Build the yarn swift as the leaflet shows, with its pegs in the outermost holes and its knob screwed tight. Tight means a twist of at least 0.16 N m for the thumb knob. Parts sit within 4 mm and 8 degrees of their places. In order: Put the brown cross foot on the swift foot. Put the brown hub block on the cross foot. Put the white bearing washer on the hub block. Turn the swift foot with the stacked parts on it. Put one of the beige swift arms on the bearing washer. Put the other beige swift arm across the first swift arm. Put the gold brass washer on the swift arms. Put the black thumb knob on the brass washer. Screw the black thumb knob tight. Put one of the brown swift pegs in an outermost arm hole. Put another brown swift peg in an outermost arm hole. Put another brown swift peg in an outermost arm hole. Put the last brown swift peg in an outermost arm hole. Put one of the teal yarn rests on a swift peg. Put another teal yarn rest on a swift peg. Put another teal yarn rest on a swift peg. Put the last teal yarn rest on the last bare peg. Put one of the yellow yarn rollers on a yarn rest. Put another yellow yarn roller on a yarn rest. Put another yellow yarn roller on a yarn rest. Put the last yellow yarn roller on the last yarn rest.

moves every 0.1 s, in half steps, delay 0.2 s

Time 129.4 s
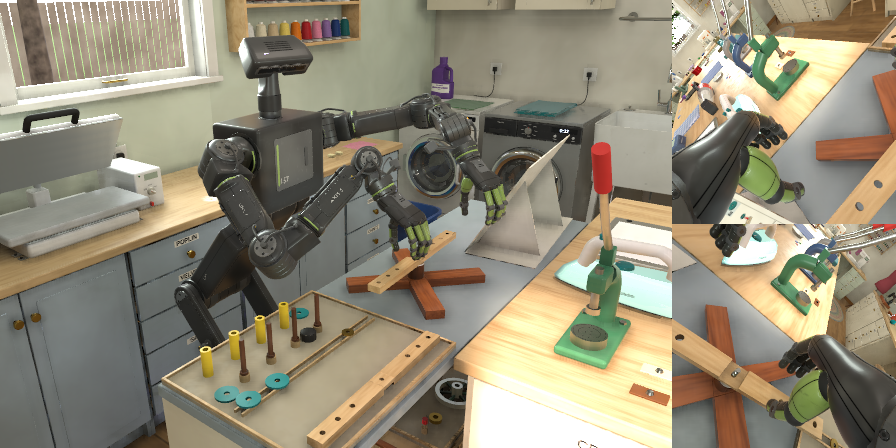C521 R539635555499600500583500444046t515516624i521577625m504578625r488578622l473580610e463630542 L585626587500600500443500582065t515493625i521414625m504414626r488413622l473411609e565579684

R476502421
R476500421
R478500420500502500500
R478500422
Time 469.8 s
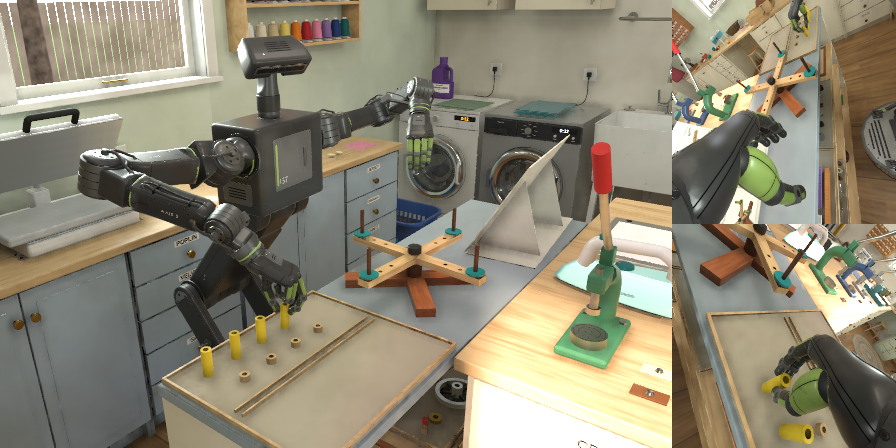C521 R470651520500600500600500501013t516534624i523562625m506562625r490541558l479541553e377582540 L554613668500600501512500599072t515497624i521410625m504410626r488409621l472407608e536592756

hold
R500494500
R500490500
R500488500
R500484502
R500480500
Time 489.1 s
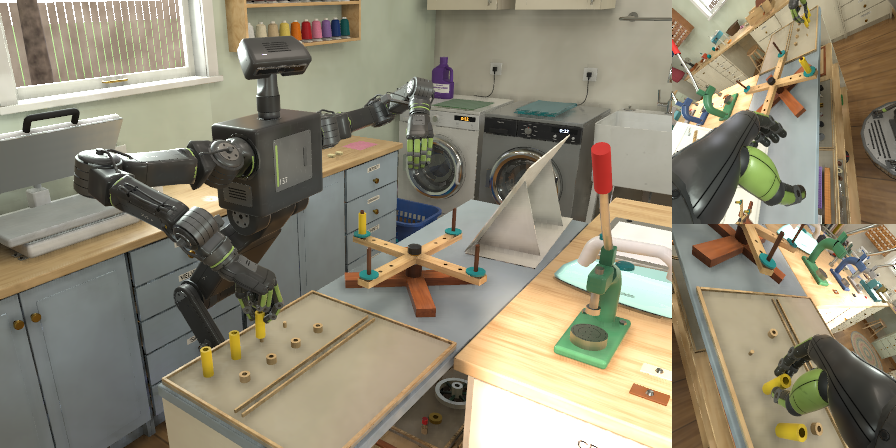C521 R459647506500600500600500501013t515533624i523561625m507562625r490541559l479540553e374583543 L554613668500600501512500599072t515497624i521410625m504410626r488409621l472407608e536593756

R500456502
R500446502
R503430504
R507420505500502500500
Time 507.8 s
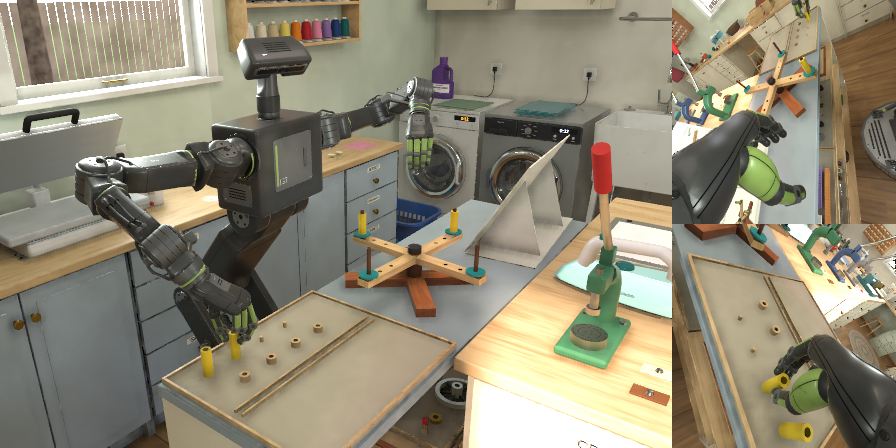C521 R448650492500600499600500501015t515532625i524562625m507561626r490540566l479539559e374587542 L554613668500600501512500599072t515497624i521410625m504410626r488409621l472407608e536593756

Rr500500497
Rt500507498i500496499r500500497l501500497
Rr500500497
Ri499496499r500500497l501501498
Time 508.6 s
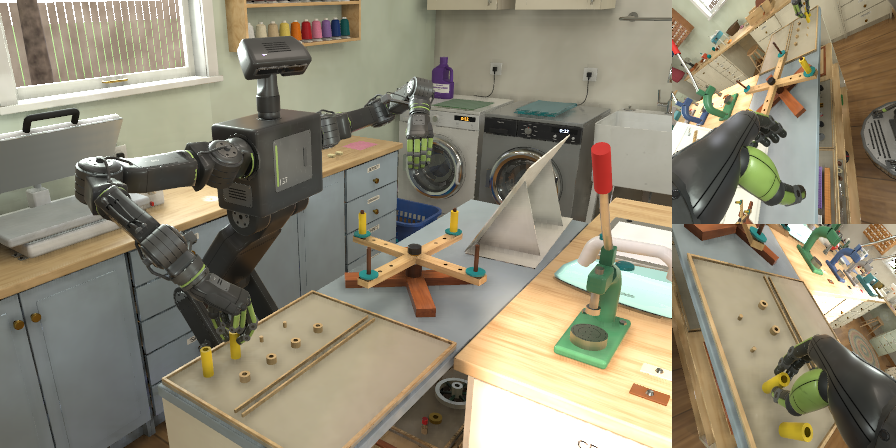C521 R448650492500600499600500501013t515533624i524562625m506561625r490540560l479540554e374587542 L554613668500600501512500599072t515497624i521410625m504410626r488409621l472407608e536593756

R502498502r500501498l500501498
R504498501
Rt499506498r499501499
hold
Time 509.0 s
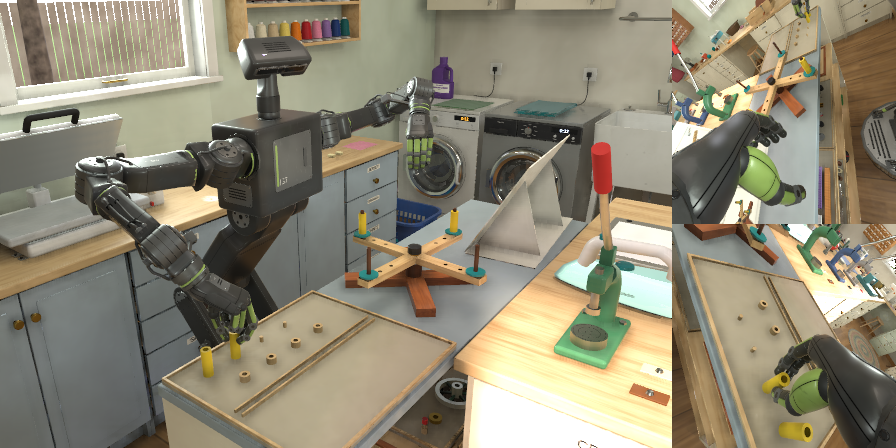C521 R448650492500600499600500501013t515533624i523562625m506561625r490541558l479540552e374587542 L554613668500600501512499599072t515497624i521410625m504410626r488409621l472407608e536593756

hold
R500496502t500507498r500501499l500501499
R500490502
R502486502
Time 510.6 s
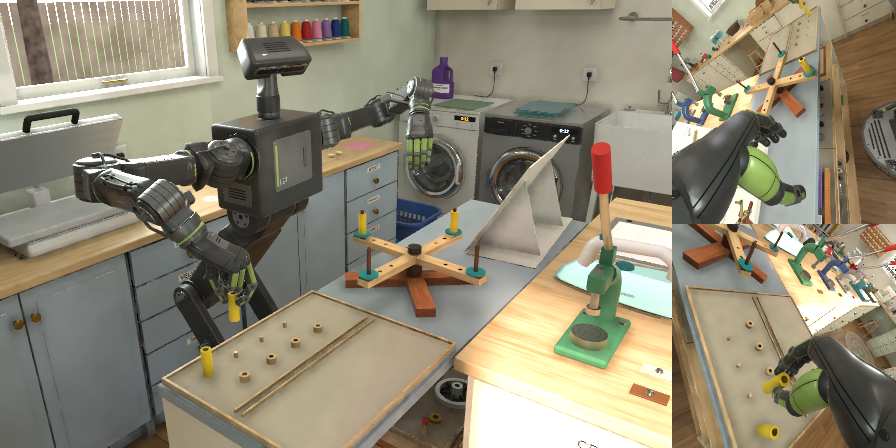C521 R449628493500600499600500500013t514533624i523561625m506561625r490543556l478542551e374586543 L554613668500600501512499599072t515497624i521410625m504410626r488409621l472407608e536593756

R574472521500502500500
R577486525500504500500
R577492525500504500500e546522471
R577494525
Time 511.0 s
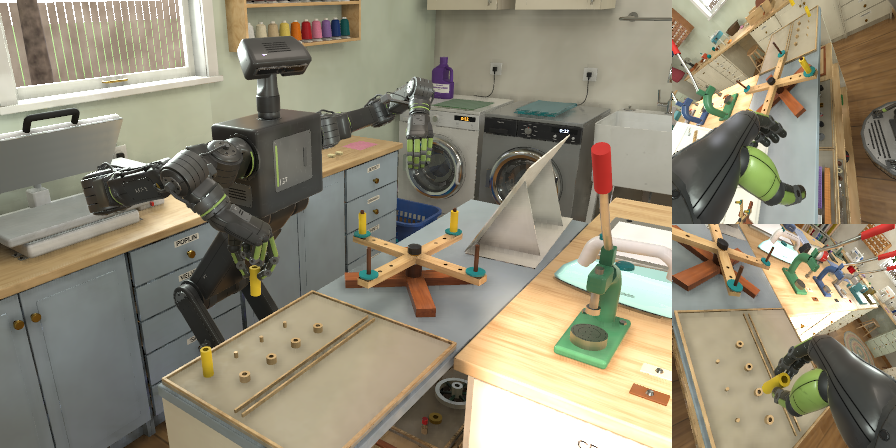C521 R461617496500600500600500499013t514533624i523561625m506561625r490543556l478542551e382591536 L554613668500600501512499599072t515497624i521410625m504410626r488409621l472407608e536593756

R576494521500504498500
R576498521e557520475
R576494523498504500500
R577492525
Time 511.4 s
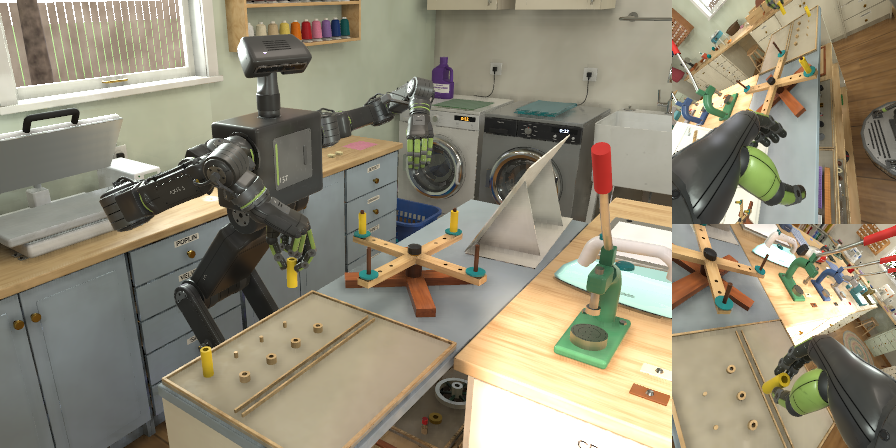C521 R478616501500600500600500496013t514533624i523561625m506561625r490543556l478542551e394597530 L554613668500600501512499599072t515497624i521410625m504410626r488409621l472407608e536592756

R575492527500502500500
R575492527500504498500
R577494527500504498500
R576494523500504500500
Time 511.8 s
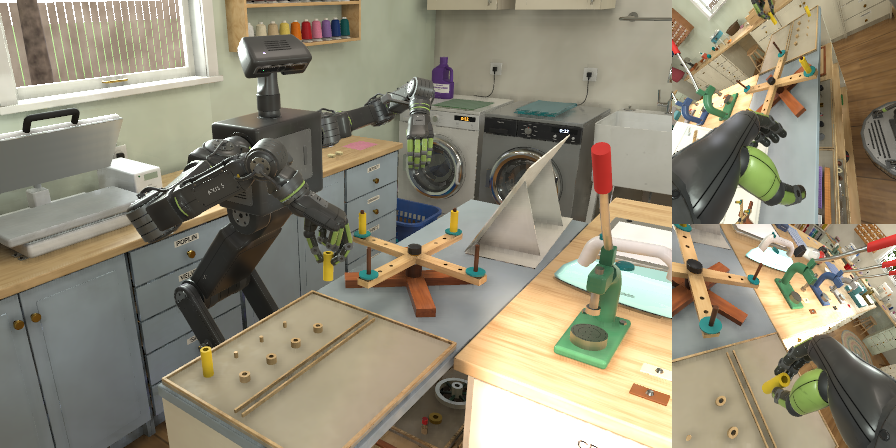C521 R496615506499600500600501494013t514533624i523561625m506561625r490543556l478542551e409600525 L555613668500600501512499599072t515497624i521410625m504410626r488409621l472407608e536592756

R574492521500504500500
R576492521e571494499
R578490522500502498500
R576492523500504498500
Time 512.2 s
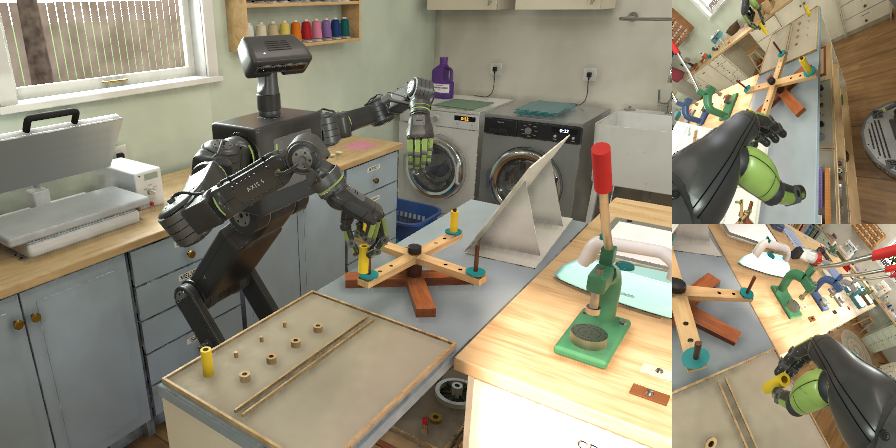C521 R513614511499600501600501491013t514533624i523561625m506561625r490543556l478542551e425602523 L555613668500600501512499599072t515497624i521410625m504410626r488409621l472407608e536592756

R574494523498504500500
R574496523498504500500
R574494523500504498500
R574494523500504498500
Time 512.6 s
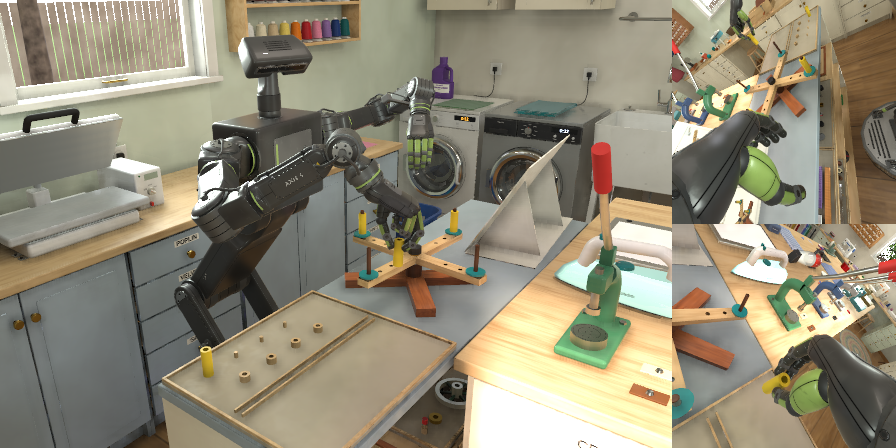C521 R529613515499600501599501489013t514533624i523561625m506561625r490543556l478542551e441600525 L555613668499600501512499599072t515497624i521410625m504410626r488409621l472407608e536592756

R574494523
R572494521500504498500
R568494524
R568496532
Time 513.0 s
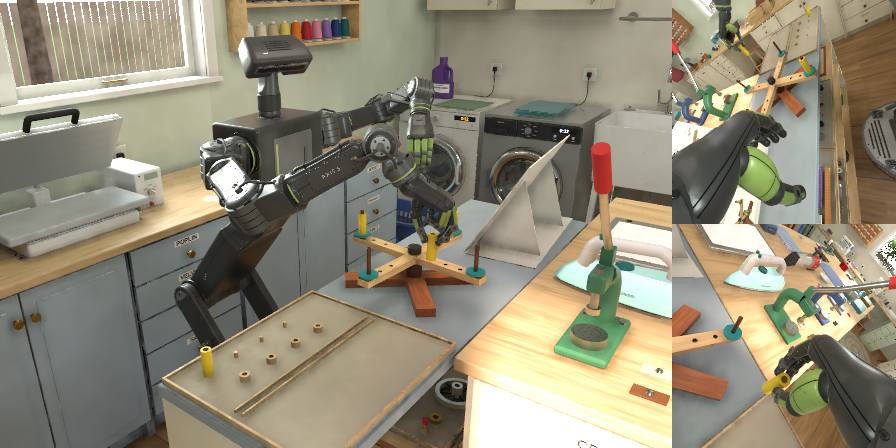C521 R548612520499600501599501486013t514533624i523561625m506561625r490543556l478542551e457597530 L555613668499600501512499599072t515497624i521410625m504410626r488409621l472407608e536592756

R565496539498502498500
R554500546t501506499i499495499
R544502548e537488529
R533504542
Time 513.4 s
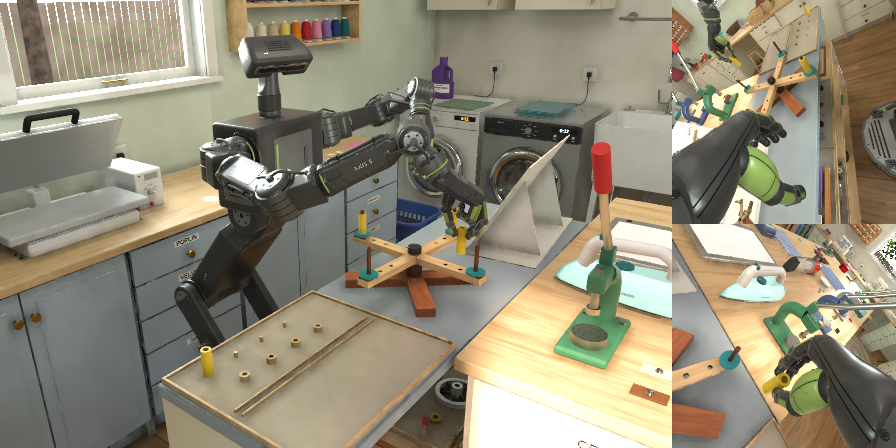C521 R562612526499600501599501484013t514533624i523561625m506561625r490543556l478542551e472594538 L555613668499600501512500599072t515497624i521410625m504410626r488409621l472407608e536592756

R521502533
R513502520
R508500511
R503500506
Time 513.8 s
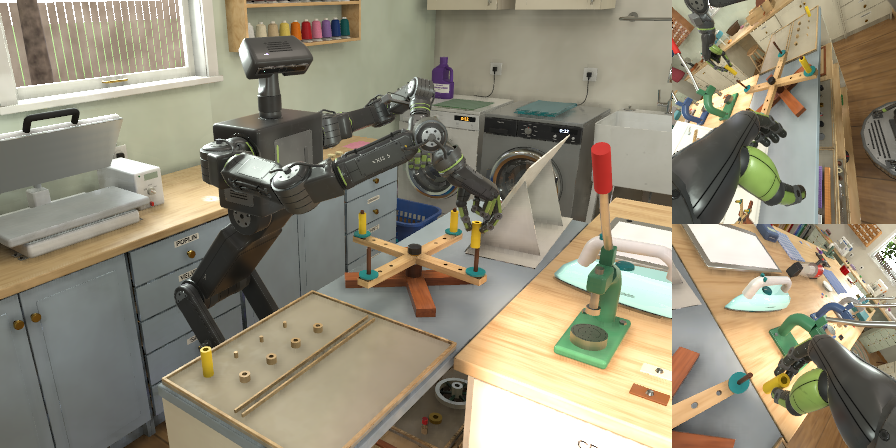C521 R572613537500600500599500484013t514533624i523561625m506560625r490543556l478542551e478592543 L555613668499600500512500599072t515497624i521410625m504410626r488409621l472407608e536593756

hold
hold
hold
hold
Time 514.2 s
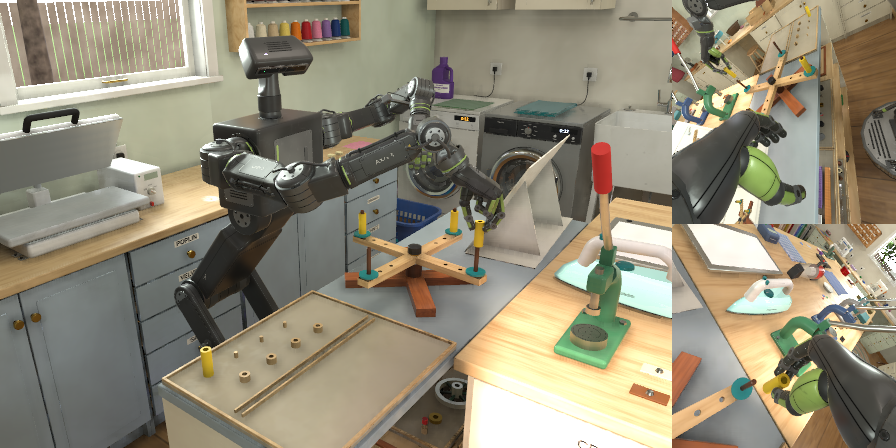C521 R574613538500600500599500484013t514532624i523561625m506560625r490543556l478542551e479592544 L555613668499600500512500599072t515497624i521410625m504410626r488409621l472407608e536593756

hold
R493496497
hold
R494498499
R496498501
hold
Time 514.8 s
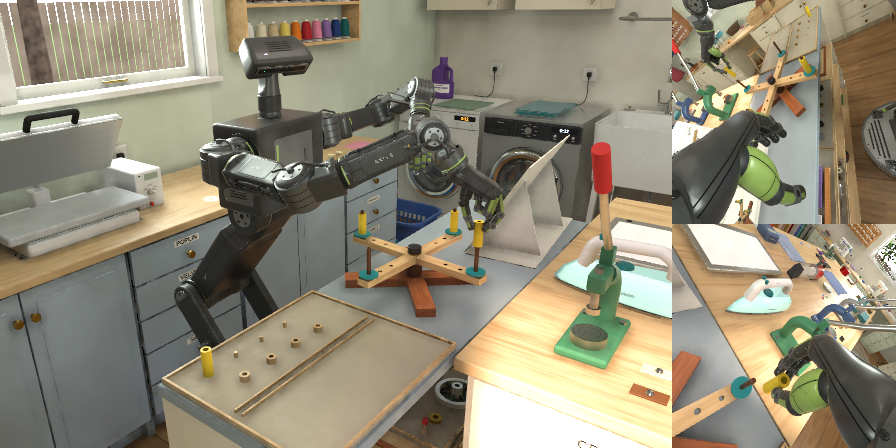C521 R574613538500600500599500484013t514532624i523561625m506560625r490543556l478542551e479592544 L555613668499600500512500599072t515497624i521410625m504410626r488409621l472407608e536593756

hold
R499498504502500500500
R499498508
R500500510502500500500t501507498m501498500
R499500508504500499500
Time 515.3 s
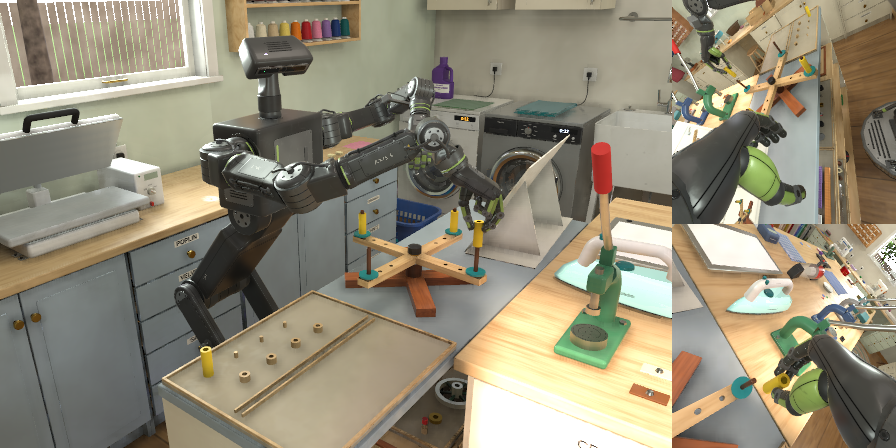C521 R574613538500600501599500484013t514532624i523561625m506560625r490543556l478542551e479592544 L555613668499600500512500599072t515497624i521410625m504410626r488409621l472407608e536593756

R499500508
R499498508504500499500
R500498510
R500498510504500499500
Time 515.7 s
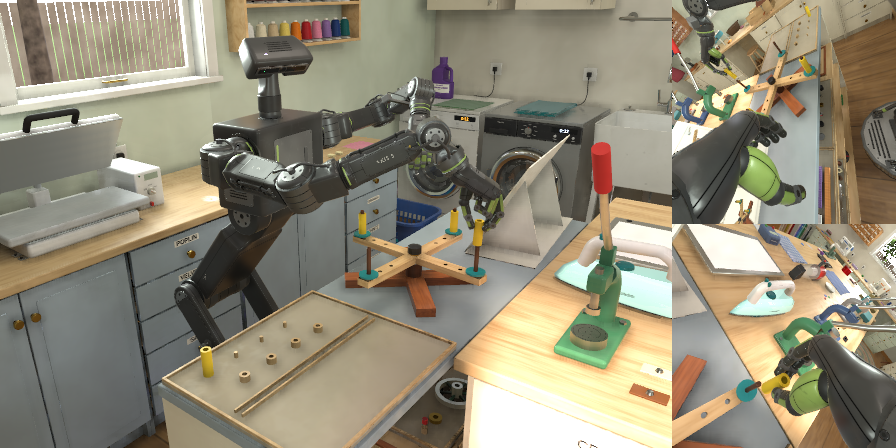C521 R574613540500600503599500484013t514533624i523561625m507561626r490543556l478542551e480593544 L555613668499600500512500599072t515497624i521410625m504410626r488409621l472407608e536593756

R500500510
R499500508502500500500
R499500506
hold
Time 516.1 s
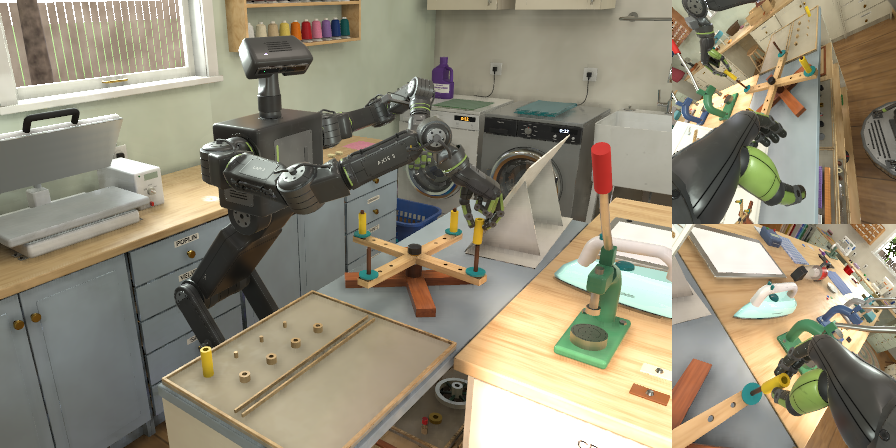C521 R575614543500600505599501484013t514533624i523561625m507561626r490543556l478542551e480593545 L555613668499600500512500599072t515497624i521410625m504410626r488409621l472407608e536593756

R498500498
R498500498
Rm499496498
R496498501
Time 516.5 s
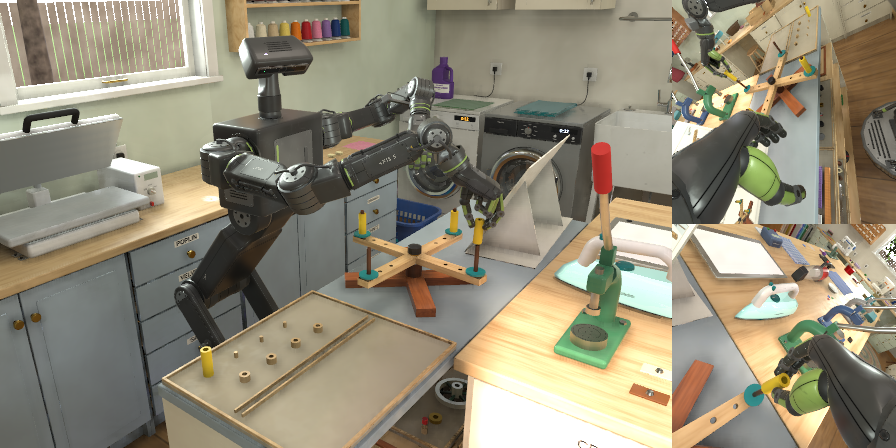C521 R575614544500600506599501484013t514533624i523561625m507561626r490543556l478542551e480593545 L555613668499600500512500599072t515497624i521410625m504410626r488409621l472407608e536593756

hold
hold
hold
R497500496
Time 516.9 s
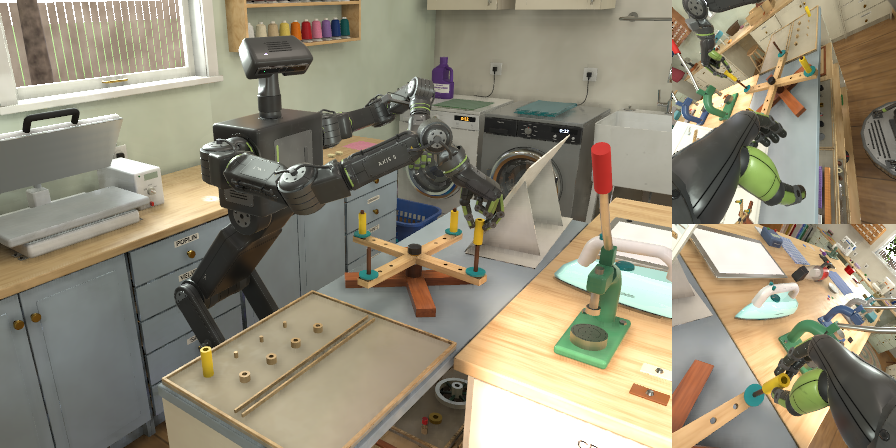C521 R575614544500600506599501484012t514533624i523561625m506560625r490543556l478542551e480594545 L555613668499600500512500599072t515497624i521410625m504410626r488409621l472407608e536593756

hold
R498502498
R496502499
R496502499
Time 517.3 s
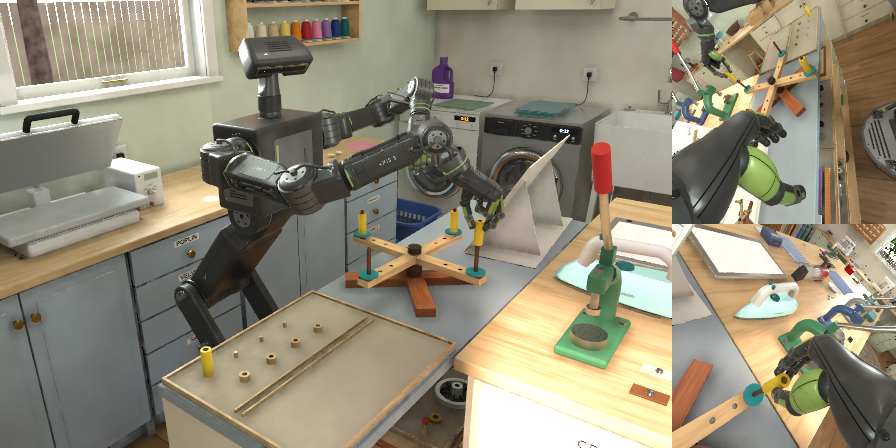C521 R575615543500600506599501484012t514533624i523561625m506560625r490543556l478542551e480594545 L555613668499600500512500599072t515497624i521410625m504410626r488409621l472407608e536593756

R496502499
R496502501
R496502501
R496502499
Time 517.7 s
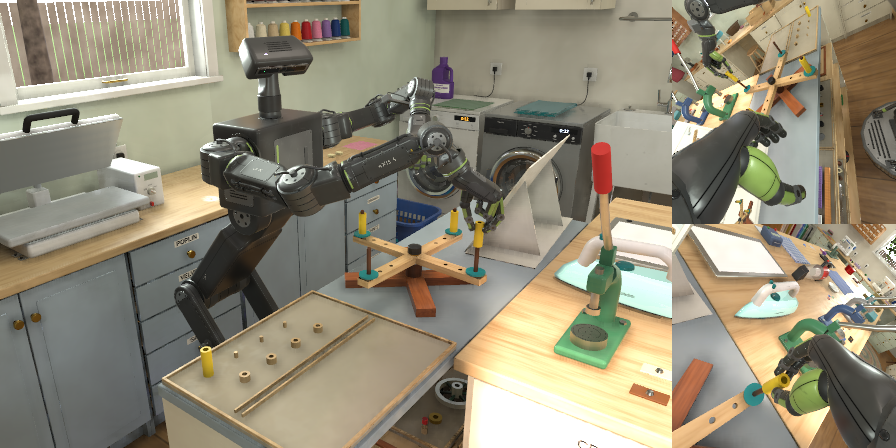C521 R575616543500600506599501484012t514533624i523561625m506560625r490543556l478542551e480594545 L555613668499600500512500599072t515497624i521410625m504410626r488409621l472407608e536593756

R496502499
R496502501
R496504501
R496504501m501498499
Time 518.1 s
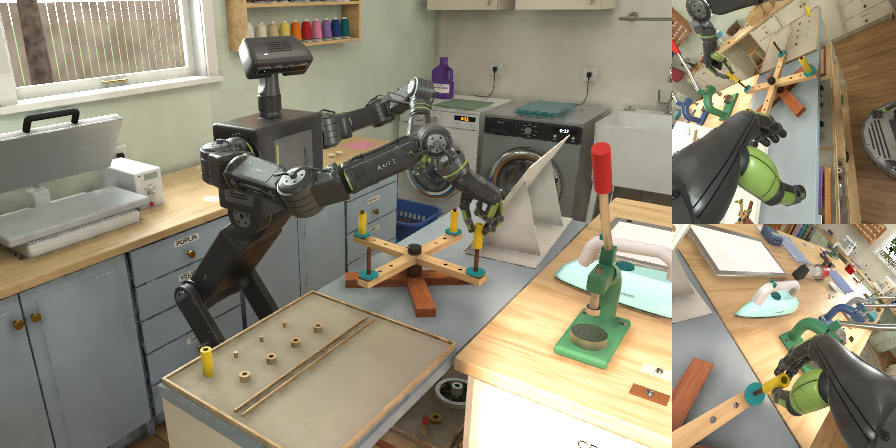C521 R575617543500600506599501484012t514533624i523561625m506560625r490543556l478542551e480595545 L555613668499600500512500599072t515497624i521410625m504410626r488409621l472407608e536593756

R496506501
R496508501
R496508501
R496508501
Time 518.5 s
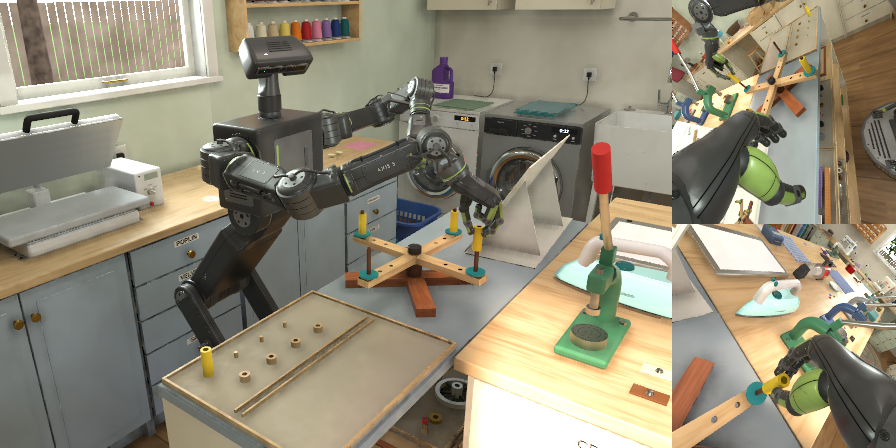C521 R575618544500600506599501484013t514533624i523561625m507561625r490543556l478542551e480596544 L555613668499600500512500599072t515497624i521410625m504410626r488409621l472407608e536593756

R498510500
R498510500
R496508501
R496508501
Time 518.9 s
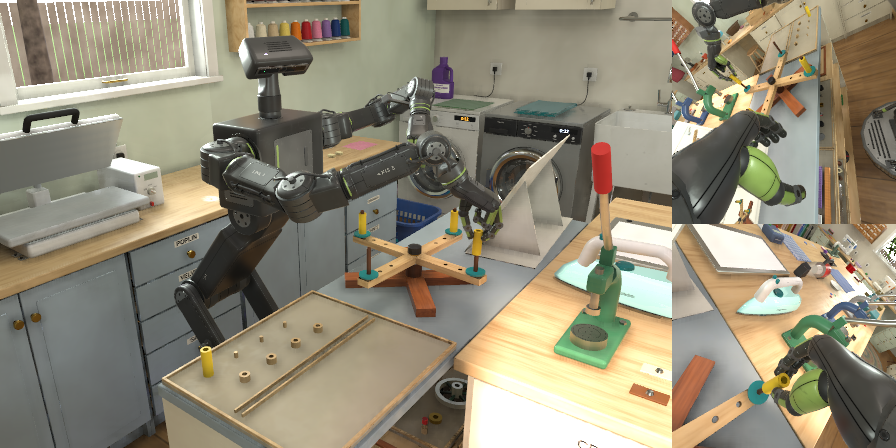C521 R575621544500600506599501484013t514533624i523561625m507561625r490543556l478542551e479598544 L555613668499600500512500599072t515497624i521410625m504410626r488409621l472407608e536593756

R498508500
R498508500
R496510501
R496510499
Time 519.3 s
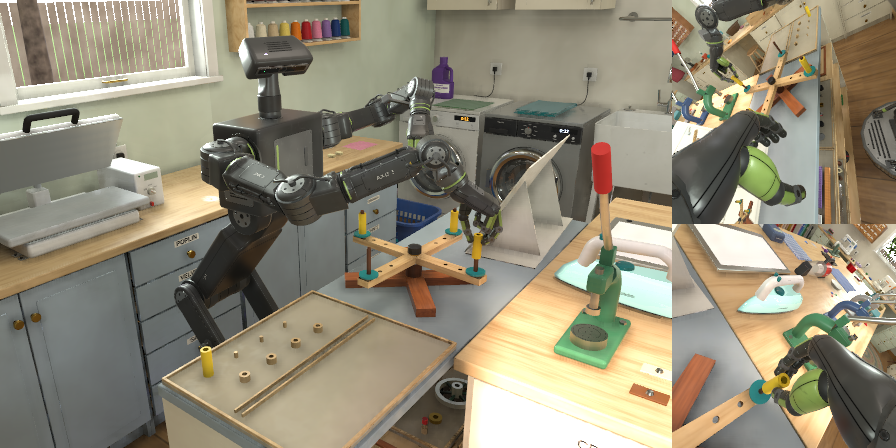C521 R575623544500600506599501484013t514533624i523561625m507561625r490543556l478542551e479599544 L555613668499600500512500599072t515497624i521410625m504410626r488409621l472407608e536593756

R496510499
R498508498
R498508498
R496510499
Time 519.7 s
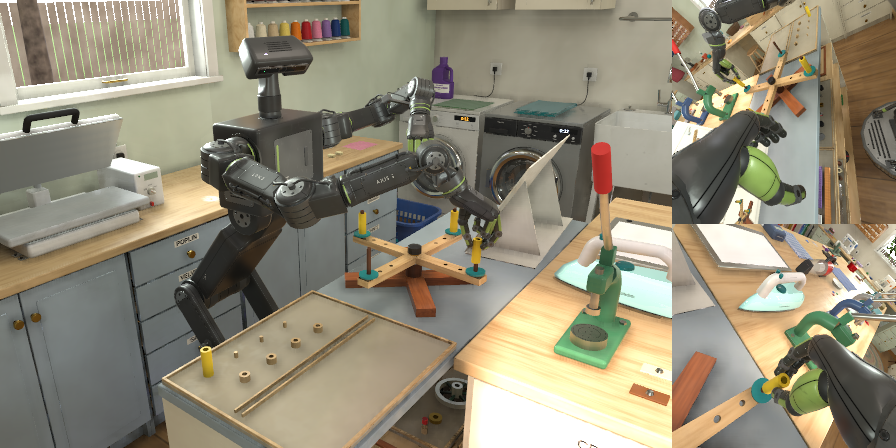C521 R575626544500600506599501484013t514533624i523561625m507561625r490543556l478542551e478601544 L555613668499600500512500599072t515497624i521410625m504410626r488409621l472407608e536593756

R496510499
R496508499
R498508500
R498508500
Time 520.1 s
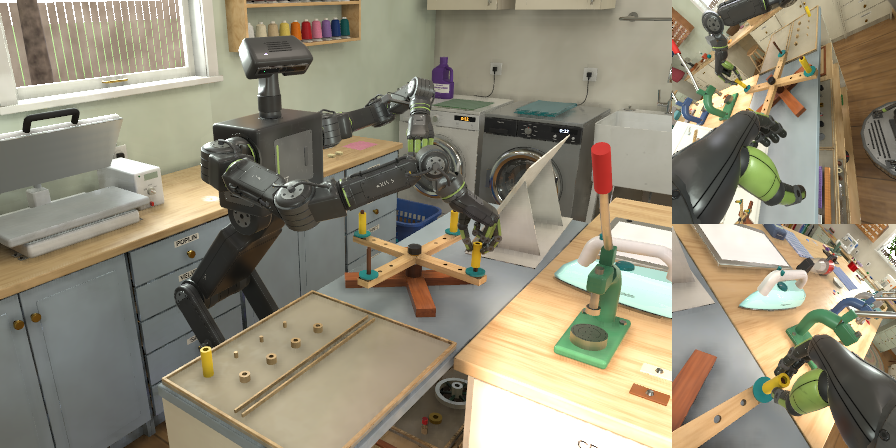C521 R575628544500600506599501484013t514533624i523561625m507561625r490543556l478542551e478602543 L555613668499600500512500599072t515497624i521410625m504410626r488409621l472407608e536593756

R496508501
R496506499
R498504498
hold
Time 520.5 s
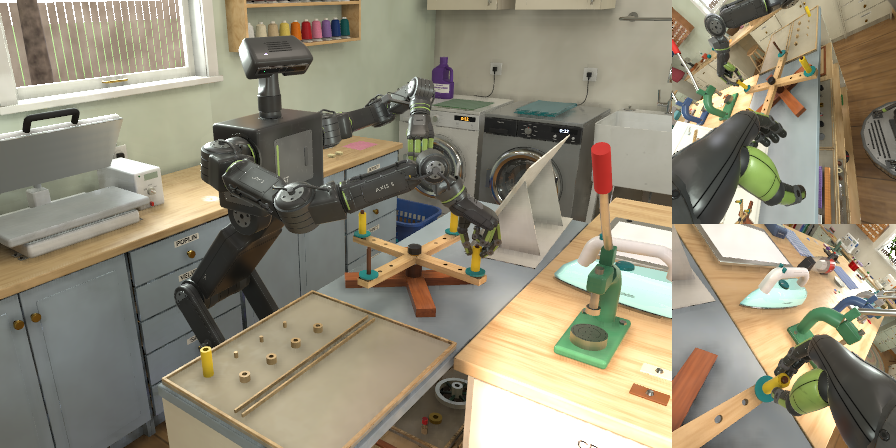C521 R575631544500600506599501484013t514533624i523561625m507561625r490543556l478542551e478603543 L555613668499600500512500599072t515497624i521410625m504410626r488409621l472407608e536593756

hold
hold
Rt501504499i500498499m500498499
Rt500501500i500499500m500499500
Rt500498500i500502500m500502500
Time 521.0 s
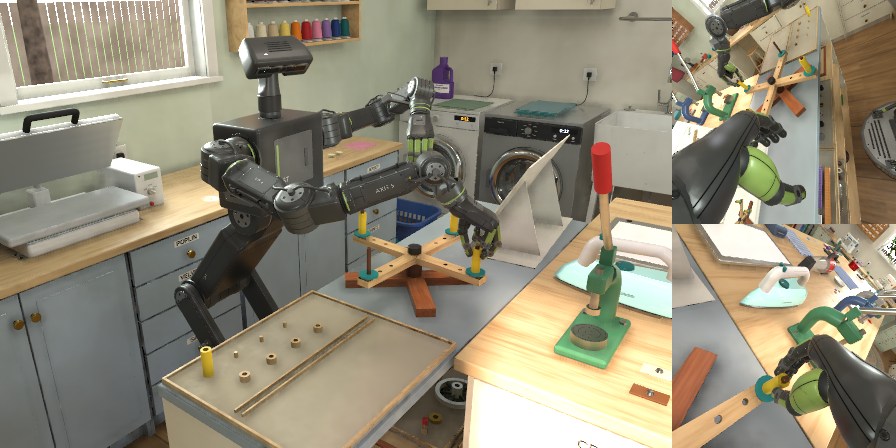C521 R575631544500600506599501484013t514533624i523561625m507561625r490543556l478542551e478604543 L555613668499600500512500599072t515497624i521410625m504410626r488409621l472407608e536593756

Rt500496500i500504500m500504500
Rt500491500i500510500m500510500r500499502l500499501
Rt500491500m500510500r500499504l500498504
Rt500494500m500506500l501497504
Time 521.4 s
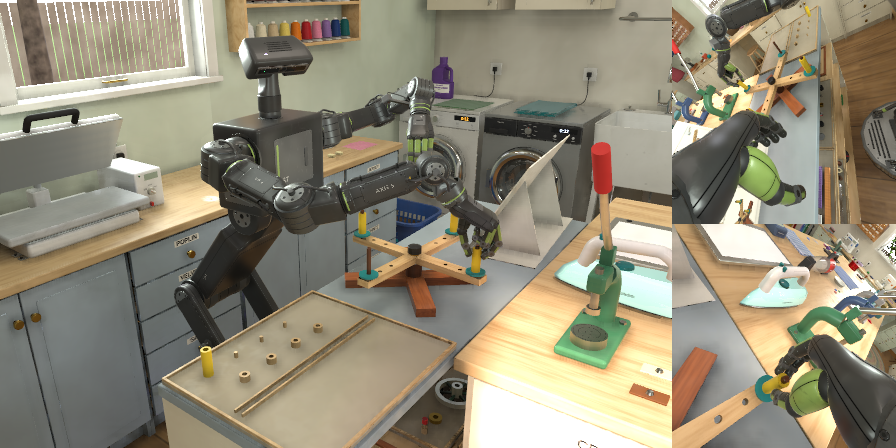C521 R575631544500600506599501484019t514529624i523564625m507564625r490542556l478542551e478604543 L555613668499600500512500599072t515497624i521410625m504410626r488409621l472407608e536593756

Rr500499506l501499505
hold
Rr500499505l500500503
Rr500500502
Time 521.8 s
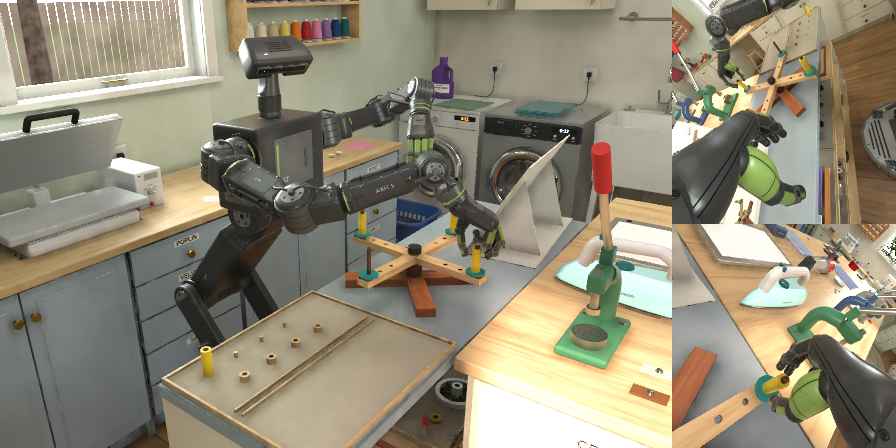C521 R575631544500600506599501484034t514522624i523572625m507572625r490541562l479539556e478604543 L555613668499600500512500599072t515497624i521410625m504410626r488409621l472407608e536593756

Rt501500500r500500502l500500502
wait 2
R496490501
R498480500l501499501
R498464500
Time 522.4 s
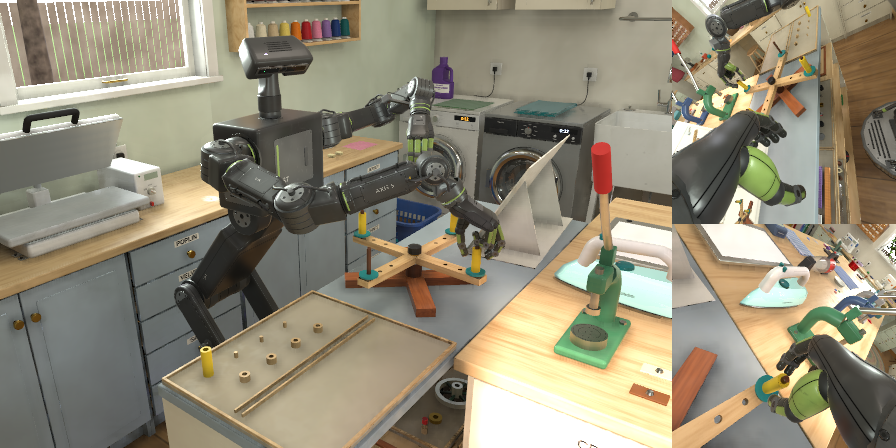C521 R575631544500600506599501484035t515522624i523572625m507572625r490540566l478540559e478604543 L555613668499600500512500599072t515497624i521410625m504410626r488409621l472407608e536593756

R494452501
R487442494e499464496
R476442488
R450464477
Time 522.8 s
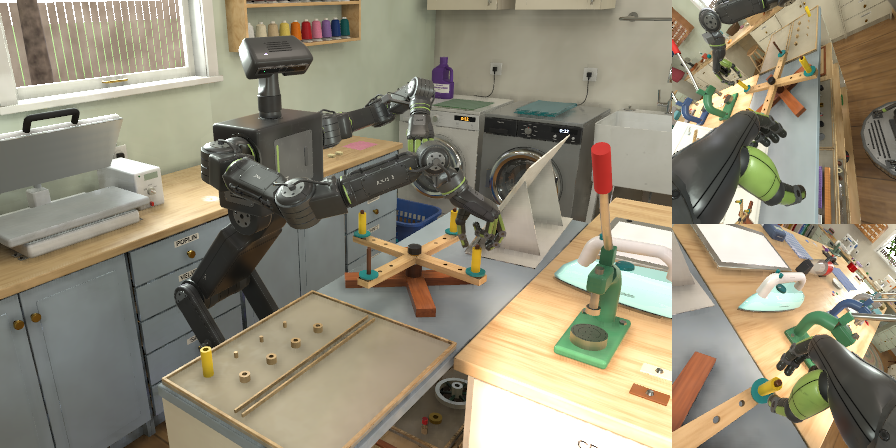C521 R575624544500600506599501484035t515522624i523572625m507572625r490540566l479539560e479600544 L555613668499600500512500599072t515497624i521410625m504410626r488409621l472407608e536593756

R428490468
R421504461
R421506461
R422508465500498500500
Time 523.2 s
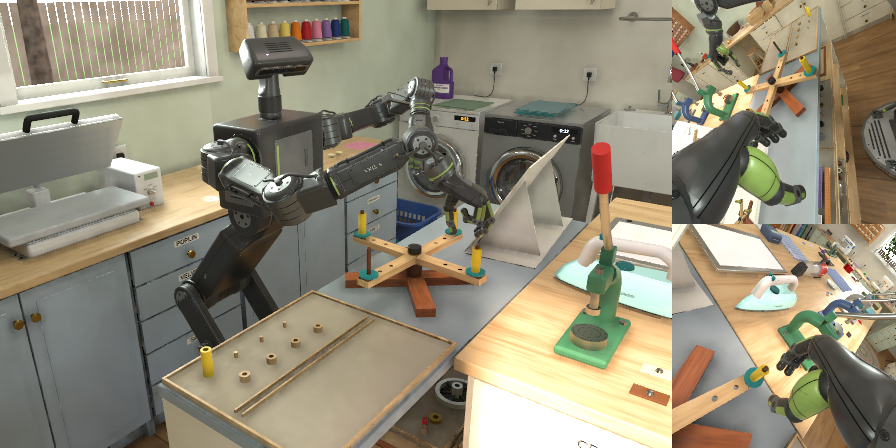C521 R565617539500600505599500484035t515522624i523572625m507572625r490540566l479539560e471598537 L555613668499600500512500599072t515497624i521410625m504410626r488409621l472407608e536593756

R420508468
R420508466
R420506464498500502500e426506477
R419506462
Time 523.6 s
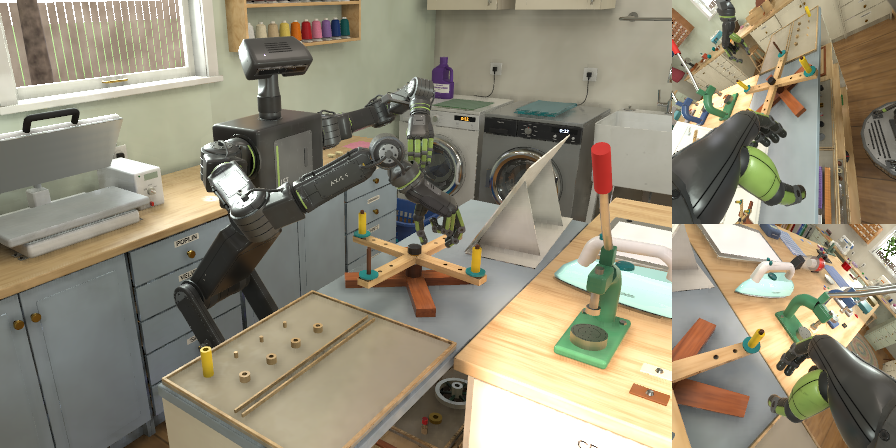C521 R548619531501600505599500484035t515522624i523572625m507572625r490540566l479539560e455603529 L555613668499600500512500599072t515497624i521410625m504410626r488409621l472407608e536593756

R422506463500498500500
R422510463
R422506463
R422506465
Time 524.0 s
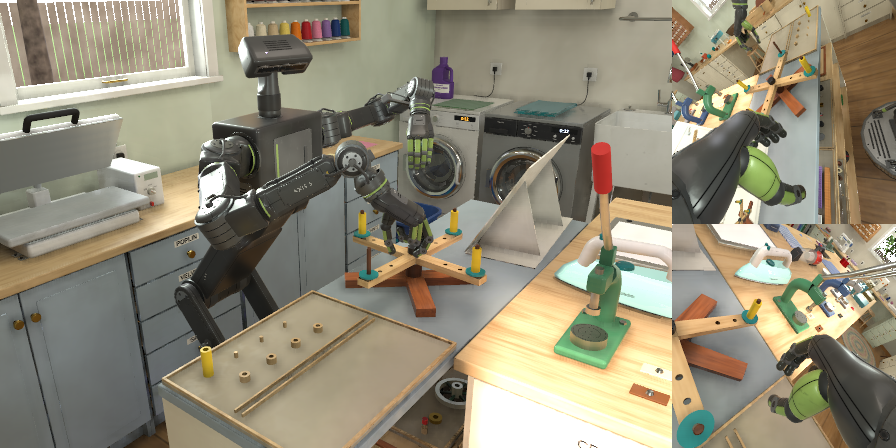C521 R531621523501600504599500485035t515522624i523572625m507572625r490540566l479539560e438605525 L555613668499600501512500599072t515497624i521410625m504410626r488409621l472407608e536592756

R422506465
R422508463498498502500
R422508463
R422508465
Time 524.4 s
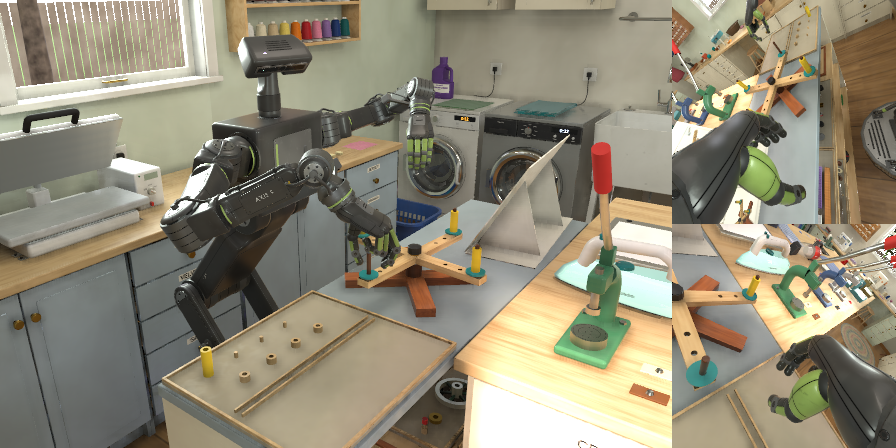C521 R514623515501600504599500485035t515522624i523572625m507572625r490540566l479539560e421605524 L555613668499600501512500599072t515497624i521410625m504410626r488409621l472407608e536592756

R422508467
R422508467
R422508465500498500500
R422508465
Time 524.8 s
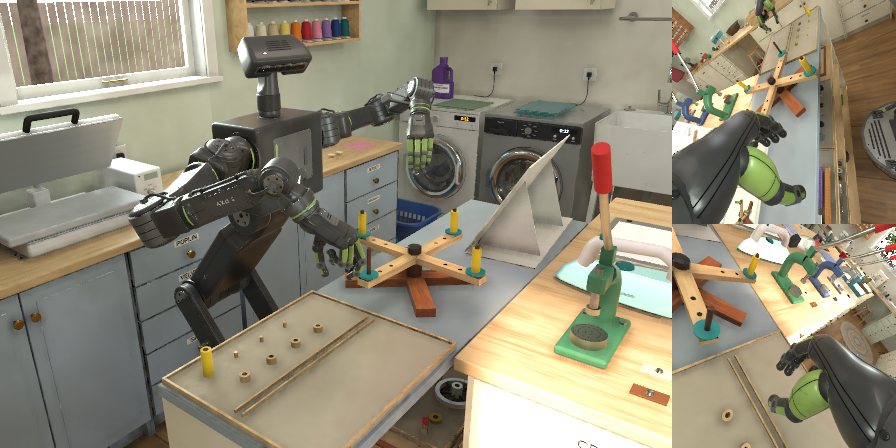C521 R496625507500600503599501486035t515522624i523572625m507572625r490540566l479539560e405603526 L555613668499600501512500599072t515497624i521410625m504410626r488409621l472407608e536592756

R422508465498500500500
R422506463498500500500
R422506465
R424508467
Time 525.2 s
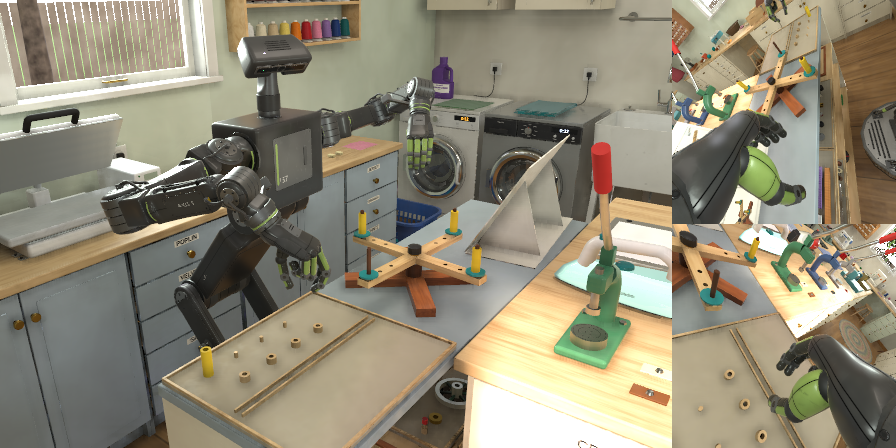C521 R479627499500600502599500487035t515522624i523572625m507572625r490540566l479539560e390597531 L554613668499600501512500599072t515497624i521410625m504410626r488409621l472407608e536592756

R424510469e461474526
R424510467498498500500
R426508463
R426508463
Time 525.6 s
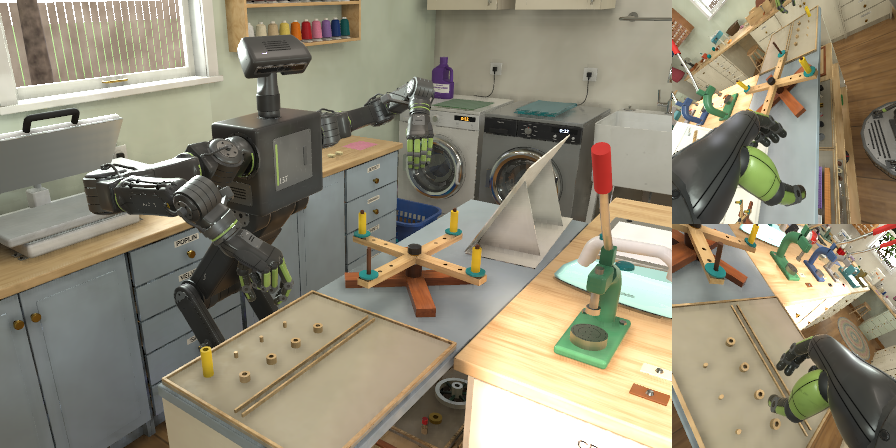C521 R462629491500600502599500487035t515522624i523572625m507572625r490540566l479539560e380590537 L554613668500600501512500599072t515497624i521410625m504410626r488409621l472407608e536592756

R426514465
R434528468
R443542474
R465556485
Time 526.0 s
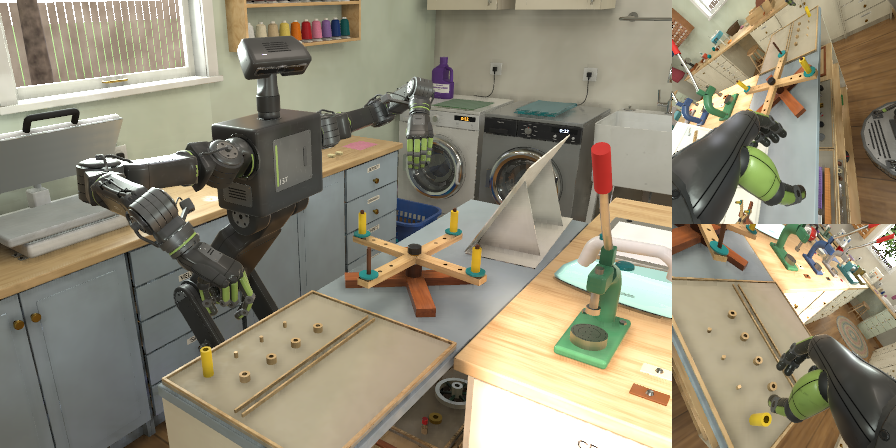C521 R445632483500600501599500488035t515522624i523572625m507572625r490540566l479539560e375586541 L554613668500600500512500599072t515497624i521410625m504410626r488409621l472407608e536593756

R487560494498500500500
R498554500
R502544502
R502530502
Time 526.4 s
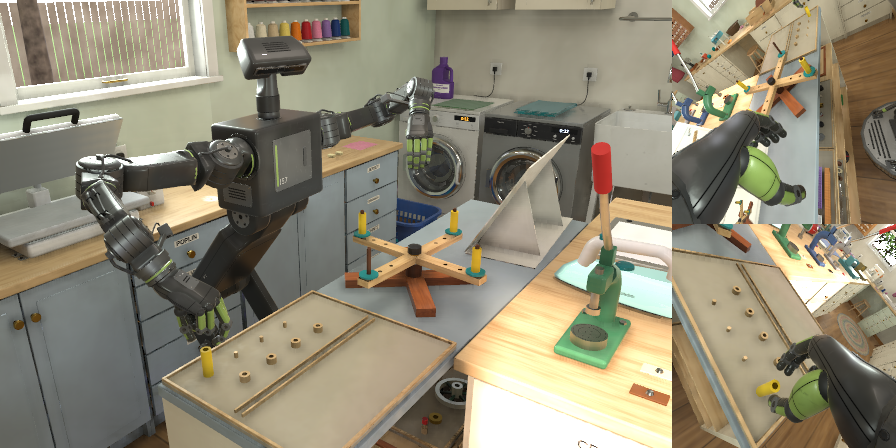C521 R437644479500600501599500488035t515522624i523572625m507572625r490540566l479539560e375586542 L554613668500600501512500599072t515497624i521410625m504410626r488409621l472407608e536593756

R500516500
hold
R500500502
hold
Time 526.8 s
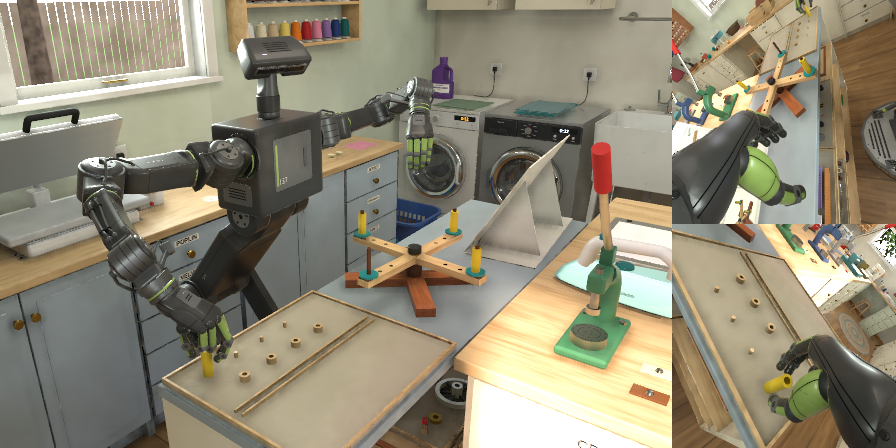C521 R437651479500600501599500488035t515522624i523572625m507572625r490540566l479539560e376587541 L554613668500600501512499599072t515497624i521410625m504410626r488409621l472407608e536593756

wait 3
R502498502
R504498501
R504498501
hold
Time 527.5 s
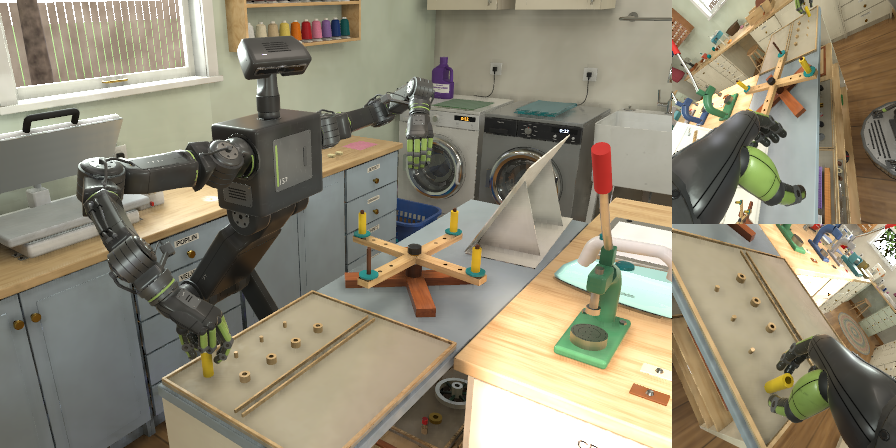C521 R437652479500600500599500488035t515522624i523572625m507572625r490540566l479539560e376587541 L554613668500600501512499599072t515497624i521410625m504410626r488409621l472407608e536593756

hold
R500496500t500510500i500490500m499490500
R500496498t500512500i500488500m499488500
R500498498t500504500i500496500m500497500
Rt500506499i500497499m500497499r500500499l500501499
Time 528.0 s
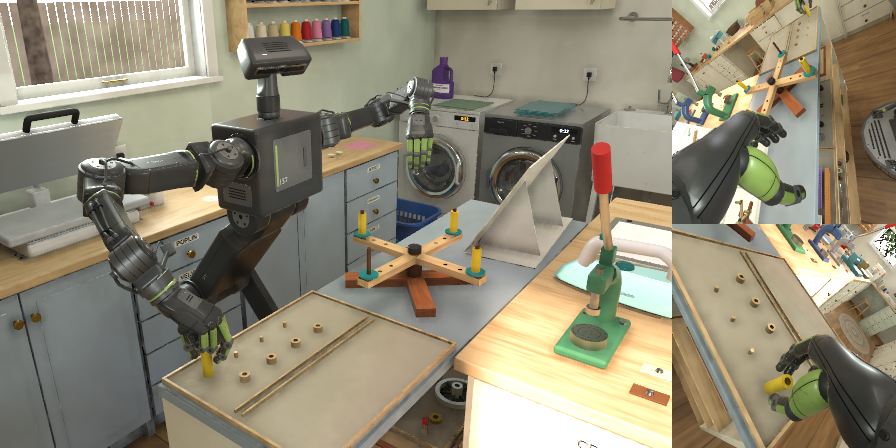C521 R437651479500600500599500488025t515527625i524567626m506566626r490540566l479539560e376587541 L554613668500600501512499599072t515497624i521410625m504410626r488409621l472407608e536593756

Rt501509497i500496498m500495498r500500497l500500497
hold
Rt500507498r500500497l501500497
Ri499498500r500500497l501501497
